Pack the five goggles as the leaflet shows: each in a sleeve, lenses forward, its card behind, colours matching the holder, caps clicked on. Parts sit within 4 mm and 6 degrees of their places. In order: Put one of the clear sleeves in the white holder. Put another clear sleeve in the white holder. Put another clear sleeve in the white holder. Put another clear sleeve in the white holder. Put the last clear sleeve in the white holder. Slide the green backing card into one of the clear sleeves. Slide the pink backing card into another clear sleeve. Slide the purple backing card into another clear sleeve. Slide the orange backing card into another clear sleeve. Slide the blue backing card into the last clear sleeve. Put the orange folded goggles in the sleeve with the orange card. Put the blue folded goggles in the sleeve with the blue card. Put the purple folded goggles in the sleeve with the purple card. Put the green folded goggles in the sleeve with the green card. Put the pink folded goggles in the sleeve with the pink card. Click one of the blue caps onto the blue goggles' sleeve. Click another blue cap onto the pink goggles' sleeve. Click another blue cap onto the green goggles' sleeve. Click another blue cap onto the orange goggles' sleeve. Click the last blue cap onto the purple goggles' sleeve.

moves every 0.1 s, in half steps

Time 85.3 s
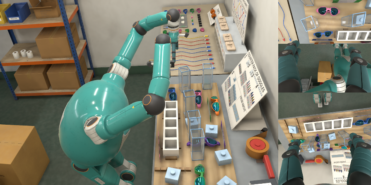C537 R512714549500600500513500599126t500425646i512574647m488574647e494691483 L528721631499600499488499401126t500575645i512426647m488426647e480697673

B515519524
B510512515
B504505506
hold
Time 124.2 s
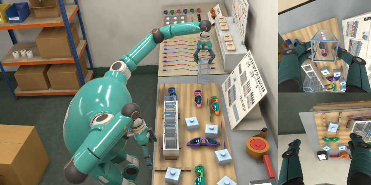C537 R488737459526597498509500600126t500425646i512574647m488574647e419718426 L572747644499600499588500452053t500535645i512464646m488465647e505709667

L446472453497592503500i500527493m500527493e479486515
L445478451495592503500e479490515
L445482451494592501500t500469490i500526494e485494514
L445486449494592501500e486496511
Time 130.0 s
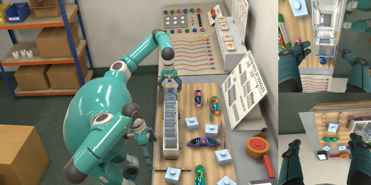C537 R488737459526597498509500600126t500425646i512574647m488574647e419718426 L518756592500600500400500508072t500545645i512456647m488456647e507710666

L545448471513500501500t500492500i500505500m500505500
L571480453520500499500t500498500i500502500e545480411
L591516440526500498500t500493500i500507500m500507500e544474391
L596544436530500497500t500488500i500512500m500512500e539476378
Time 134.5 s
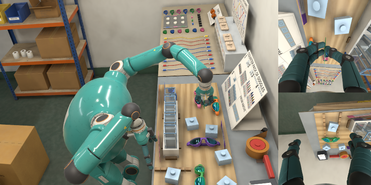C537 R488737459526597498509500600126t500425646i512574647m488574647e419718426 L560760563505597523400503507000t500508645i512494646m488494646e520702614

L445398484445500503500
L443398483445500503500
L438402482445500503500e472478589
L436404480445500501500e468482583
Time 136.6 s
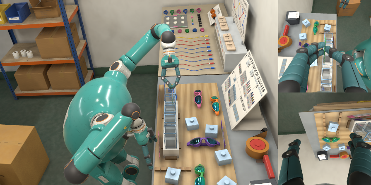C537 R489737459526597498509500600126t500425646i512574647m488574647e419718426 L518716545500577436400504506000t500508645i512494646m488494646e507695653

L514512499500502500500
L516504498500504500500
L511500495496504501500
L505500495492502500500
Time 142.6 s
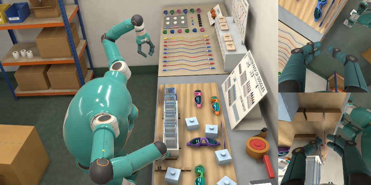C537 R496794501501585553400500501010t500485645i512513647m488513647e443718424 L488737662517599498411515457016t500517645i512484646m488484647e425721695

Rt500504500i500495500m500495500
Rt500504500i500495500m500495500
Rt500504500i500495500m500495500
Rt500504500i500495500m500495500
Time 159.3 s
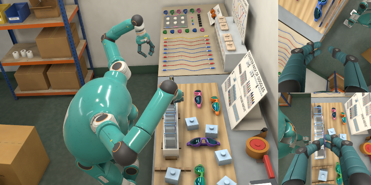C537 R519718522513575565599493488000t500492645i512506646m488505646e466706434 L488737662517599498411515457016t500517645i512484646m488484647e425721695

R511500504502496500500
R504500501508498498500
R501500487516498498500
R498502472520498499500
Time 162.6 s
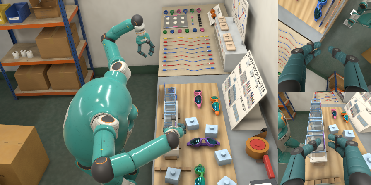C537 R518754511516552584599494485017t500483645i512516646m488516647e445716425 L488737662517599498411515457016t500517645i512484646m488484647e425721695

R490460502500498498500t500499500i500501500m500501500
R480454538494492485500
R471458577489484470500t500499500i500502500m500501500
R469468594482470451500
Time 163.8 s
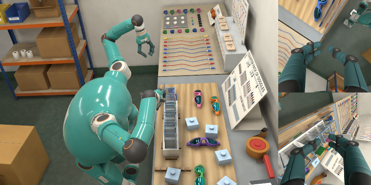C537 R503743554522565573530424558019t500482645i512518647m488518647e477708438 L488737663517599498411515457016t500517645i512484646m488484647e425721695

R489508533487478472500e594572542
R490508535487478470500e602586556 Le498500500
R487512548483470463500e604574583
R480518562479460454500e592540604
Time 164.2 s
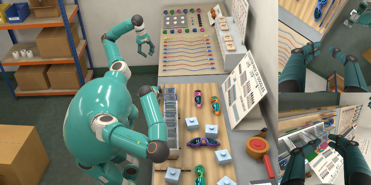C537 R500745563524568570500428570019t500482645i512518647m488518647e498724451 L488737662517599498411515457016t500517645i512484646m488484647e425721695

R478524573473452447500
R475532578467444440500
R476540580465440438500
R478546581465438438500
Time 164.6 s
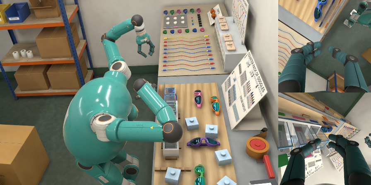C537 R495752579527572564445458572019t500482645i512518647m488518647e512721476 L488737662517599499411515457016t500517645i512484646m488484647e425721695

R483550578464438443500
R489554576462436445500
R498558572463436447500
R504564569463436449500
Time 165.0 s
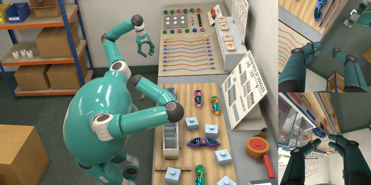C537 R493763596530577556409506540019t500482645i512518647m488518647e515717500 L488737662517599499411515457016t500517645i512484646m488484647e425721695

R509564564470446458500
R513562556479460470500
R516554541488476482500
R513542530494488491500
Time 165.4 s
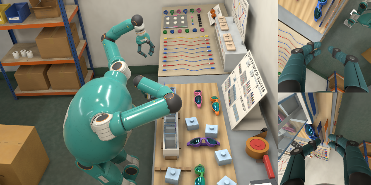C537 R496777608532579551406534507019t500482645i512518647m488518647e515718515 L488737663517599498411515457016t500517645i512484646m488484647e425721695

R508524517
R504510507
hold
R500500500500500500500
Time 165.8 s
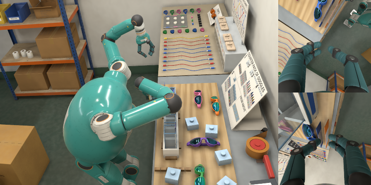C537 R497780610533579551406535505019t500482645i512518647m488518647e515720517 L488737662517599498411515457016t500517645i512484646m488484647e425721695

hold
hold
R504520501
R507540503500500502500
R507544503
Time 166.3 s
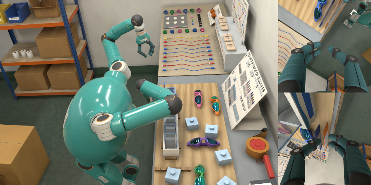C537 R498786611532580551406534505019t500482645i512518647m488518647e515723517 L488737662517599498411515457016t500517645i512484646m488484647e425721695

R504536501
R500526502
R498518500
R498514500
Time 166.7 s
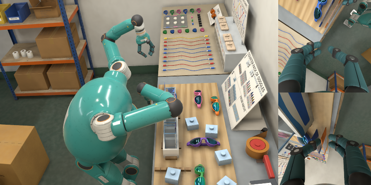C537 R498791611532580551406534505019t500482645i512518647m488518647e516728518 L488737662517599498411515457016t500517645i512484646m488484647e425721695

R498512500
R498510499
R498508499t500503500i500496500m500495500
Rt500504500i500495500
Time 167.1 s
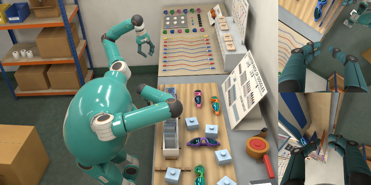C537 R498793611532580551406534505016t500483645i512516647m488516647e516729518 L488737662517599498411515457016t500517645i512484646m488484647e425721695

Ri500495500m500495500
Rt500504501i500495500m500494500
Rt500504501i500495500m500494500
Rt500504500i500495500m500494500
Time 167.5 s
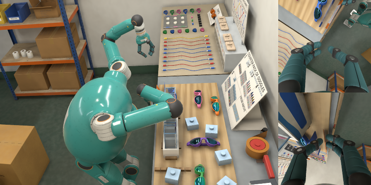C537 R498793611532580551406534505005t500488646i512510647m488509647e516729518 L488737662517599498411515457016t500517645i512484646m488484647e425721695

Rt500506500i500495500m500494500
Rt500506500i500495500
Rt500501500i500498500m500498500
Rt500504497i500497498m500495497
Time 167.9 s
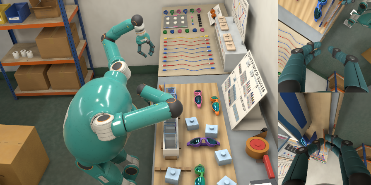C537 R498793611532580551406534505000t500491646i512507647m488506648e516729518 L488737662517599498411515457016t500517645i512484646m488484647e425721695

R500496500t500509495i500493496m500491495
R500476500t500513493i500491495m500489494
R500448498500502502500t500512494i500492496m500491496e496458493
R497418495506512509500i500492497m500491496
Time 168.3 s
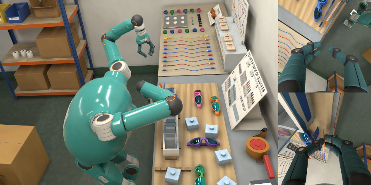C537 R498785610532580551406533507000t500492645i512506646m488505646e516725518 L488737662517599498411515457016t500517645i512484646m488484647e425721695

R494396491510524518500
R492390485517540531500
R489394478524554540500
R483402469527562545500
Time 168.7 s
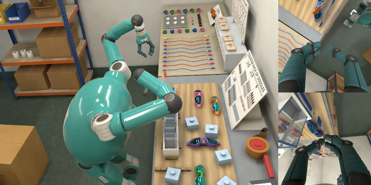C537 R495761607530579553409506542000t500492645i512506646m488505646e515716511 L488737662517599498411515457016t500517645i512484646m488484647e425722695

R479408462528564549500
R475416453526566551500e494472458
R469422446524566552500e493468454
R463430437524566552500e490472449 Le496496499
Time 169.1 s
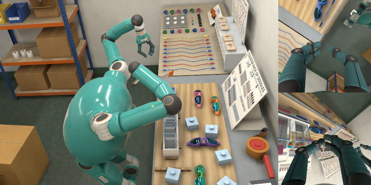C537 R489743596526579556446464576000t500492645i512506646m488505646e513710502 L488737662517598498411515457016t500517645i512484646m488484647e425721695

R461442429524566552500e489476443
R463448422523564552500e486480433
R467448419523564554500e480480425
R479446419523564554500
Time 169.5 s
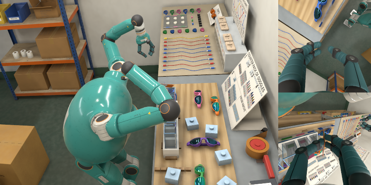C537 R481731579523578559504439579000t500492645i512506646m488505646e510705488 L488737662517599498411515457016t500517645i512484646m488484647e424721695

R493444417521566557500
R514442419520566557500
R532442427520564557500
R550444433520564557500
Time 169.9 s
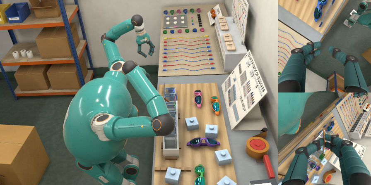C537 R485718562519577561564443552000t500492645i512506646m488505646e503705467 L488737662517598498411515457016t500517645i512484646m488484647e424721695

R564446440518564558500
R574450450518562558500
R582454454517562556500
R586464455514554550500
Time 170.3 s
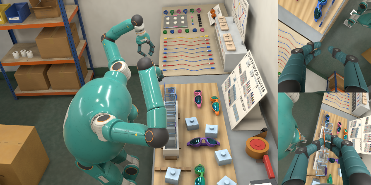C537 R501708550516576563596474508000t500492645i512506646m488505646e496709455 L488737662517598498411515457016t500517645i512484646m488484647e424721695

R590472454512546544500
R579496461507532529500
R563518469503518514500
R537530481501508506500
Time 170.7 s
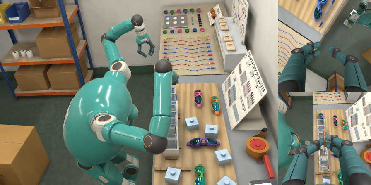C537 R517708542514575564599494486000t500492645i512506646m488505646e494712451 L488737662517599498411515457016t500517645i512484646m488484647e424721695

R515530492
R504520499
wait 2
R500500500
hold
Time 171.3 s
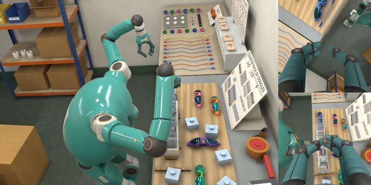C537 R518712542514575564599494486000t500492645i512506646m488505646e494715449 L488737662517599498411515457016t500517645i512484646m488484647e424721695

hold
R501500498499498494500t500511495i500491496
R503502497498494490500
R504514499496496493500
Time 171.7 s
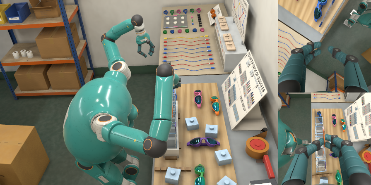C537 R518712541516575564599489489000t500492645i512506646m488505646e493715449 L488737662517599498411515457016t500517645i512484646m488484647e424721695

R504526499e494506491
R506526499500500500500
R510520500
R516512500500498500500
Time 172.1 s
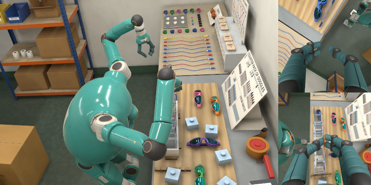C537 R520717541516576563599488489000t500492645i512506646m488505646e493717447 L488737662517599498411515457016t500517645i512484646m488484647e424721695

R518504500502496500500
R511500504504496499500
R503500503508498500500
R500502490514498499500
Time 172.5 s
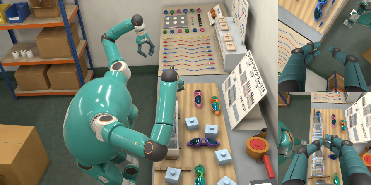C537 R522718542514573567599489491000t500492645i512506646m488505646e493719447 L488737663517599498411515457016t500517645i512484646m488484647e424721695

R499504471520498499500
R497508462524498498500
R497514462524498498500
R496524466520498499500
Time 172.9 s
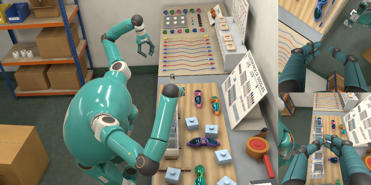C537 R521720534514560579599489490000t500492645i512506646m488504646e485728437 L488737662517599498411515457016t500517645i512484646m488484647e424721695

R495536470518500500500
R495556477515504501500
R494576485508506500500e441528467
R496590493502506500500
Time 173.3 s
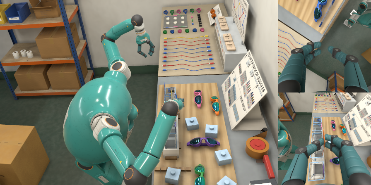C537 R520733530517553583599490487000t500492645i512506646m488504646e472736429 L488737662517598498411515457016t500517645i512484646m488484647e424721695

R498598499
R498596500
R500584500500500500500
R500556500
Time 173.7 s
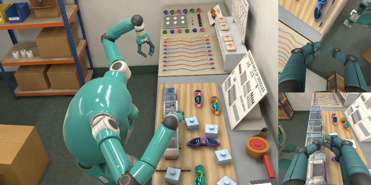C537 R520752530517553583598490486000t500492645i512506646m488504646e465743426 L488737662517599498411515457016t500517645i512484646m488484647e424721695

R500528500
R500512500
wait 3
Rt500506498i500495498m500495498
R500498500t500500499i500499500m500499500
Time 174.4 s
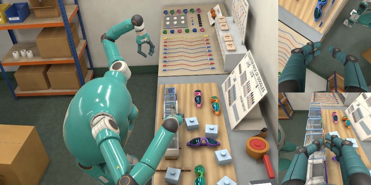C537 R520755530518554583598489486000t500492645i512506646m488505646e465745426 L488737662517599498411515457016t500517645i512484646m488484647e424721695

Rt500499500i500502500m500502500
Rt500498500i500503500m500503500
Rt500497500i500504500m500504500
Rt500492500i500508500m500510500
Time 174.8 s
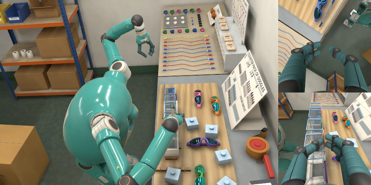C537 R520755530518554583598490486002t500489645i512509646m488507647e465745426 L488737662517599498411515457016t500517645i512484646m488484647e424721695

hold
hold
Rt500499500i500503500
hold
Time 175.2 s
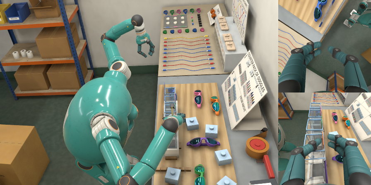C537 R520755530518554583598490486017t500483645i512516646m488516647e465745426 L488737662517599498411515457016t500517645i512484646m488484647e424721695

hold
hold
R500490498
R498474492
R499458494
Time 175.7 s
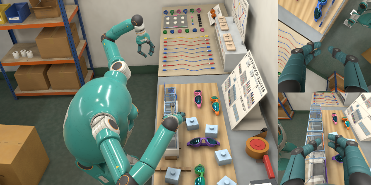C537 R520751529518554583598489486017t500483645i512517646m488516647e464744426 L488737662517599498411515457016t500517645i512484646m488484647e424721695

R500446502
R502454508
R501478506
hold
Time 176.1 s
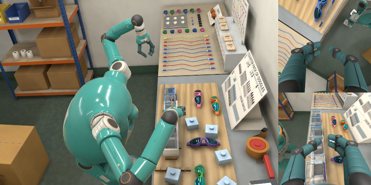C537 R520743530518554583598490486017t500483645i512517646m488516647e467740427 L488737662517599498411515457016t500517645i512484646m488484647e424721695

hold
hold
B500502500
B501506500
B501510500
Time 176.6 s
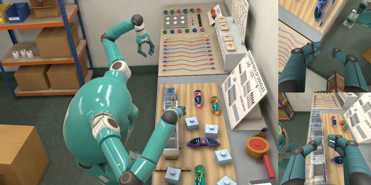C537 R520743531518553583598490486017t500483645i512517646m488516647e468741428 L488737664517599499411515457016t500517645i512484646m488484647e425721696

B502515500
B502519499
B503523499
B503526500
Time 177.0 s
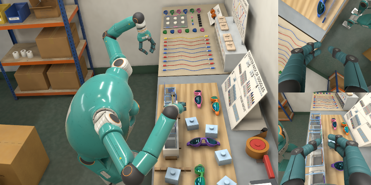C537 R522743540518553583598489486017t500483645i512517646m488516647e469741435 L490737672517599498411515458016t500517645i512484646m488484647e426721703

B503529500
B504531499
B504533499
B504536500
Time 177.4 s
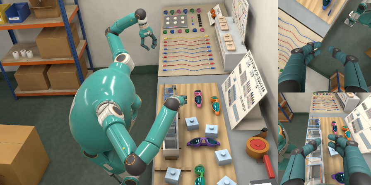C537 R525743553518553583598490485017t500483645i512517646m488516647e472741449 L493737686517599498411515458016t500517645i512484646m488484647e429721717

B505537500
B505537499
B505538499
B504538499
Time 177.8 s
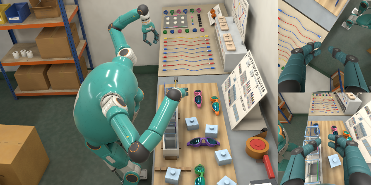C537 R528743569518553583598490485017t500483645i512517646m488516647e475741465 L497737702517599498411515458016t500517645i512484646m488484647e433721733

B504537499
B504536499
B504534500
B504532500
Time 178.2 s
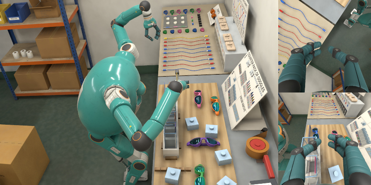C537 R531743585518554583598490485017t500483645i512517646m488516647e478741480 L500737717517599498410515458016t500517645i512484646m488484647e436721748

B504530500
B504526499
B503523499
B502520500
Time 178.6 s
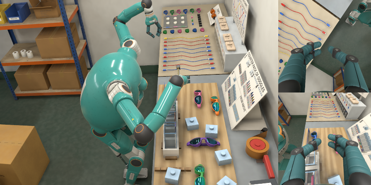C537 R534743595518554582598490485017t500483645i512517646m488516647e480741492 L503737728517599498410515458016t500517645i512484646m488484647e439721760

B502516500
B501511500
B501507500
hold
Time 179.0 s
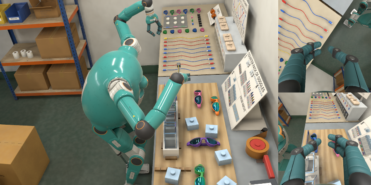C537 R535743600518554582598490485017t500483645i512517646m488516647e481741497 L504737733517599498410515458016t500517645i512484646m488484647e440721765

hold
hold
hold
hold
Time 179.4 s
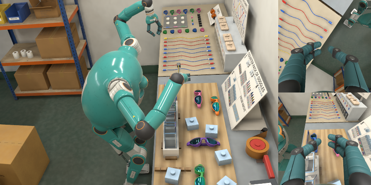C537 R535743599518553583598490485017t500483645i512517646m488516647e481741497 L504737732517599498410515458016t500517645i512484646m488484647e440721765

R493514522494500501500t500499500
R484528547486500501500t500498500i500502500m500502500
R477536567468500505500e589496547
R473542576450502508500t500498500i500502500m500503500e636498587
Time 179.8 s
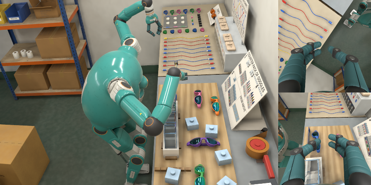C537 R531750610516567572599490487020t500481645i512518646m488518647e491740502 L504737732517599498410515458016t500517645i512484646m488484647e440721765

R473546586436502509500e662482630
R472548591430502508500m500501500e654448667
R472546591426502509500
R470548589426502509500
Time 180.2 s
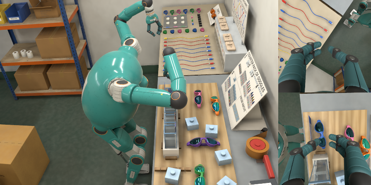C537 R525761629510595529599492490022t500480645i512519646m488519647e523731535 L504737732517599499410515458016t500517645i512484646m488484647e441721765

R468550592426502509500
R468552592427502511500e521434719
R468552590429500513500e484428713
R469552587433500512500e454440708
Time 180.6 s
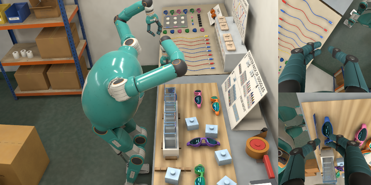C537 R518773647501597474600497492022t500480645i512519646m488519647e529716583 L504737732517599498410515458016t500517645i512484646m488484647e441721765

R474550580445502509500e439472685
R476546573456502506500e432500658
R481538558472500504500e439508615
R485528541488500503500e455504570 Le502506500
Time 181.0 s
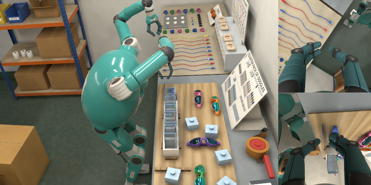C537 R514781660496585447600499492022t500480645i512519646m488519647e515714617 L504737733517599498410515458016t500517645i512484646m488484647e440720765

R491514523498500500500e475496533
R496506509
hold
hold
hold
